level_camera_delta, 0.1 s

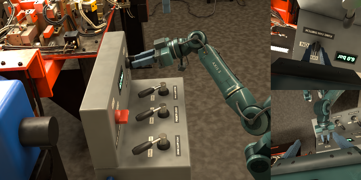R 54 374 1029, 0 100 0, -7 0 -100, 110. L -60 549 987, -96 26 7, -7 0 -100, 28. Camera 1593, -6 56 83, 99 11 0

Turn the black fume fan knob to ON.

R500500500 L498500499499500500500
